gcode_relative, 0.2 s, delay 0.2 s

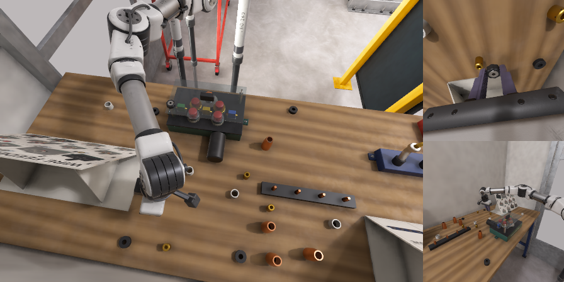R 909 -18 62, 4 -33 -94, 100 7 2, 25. Base. Camera 988 156 609, -44 -7 -90, -16 99 0

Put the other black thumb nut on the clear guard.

G91 G1 X-39.0 Y22.0 Z12.9 A-0.2 B-0.1 C7.9 S14.5
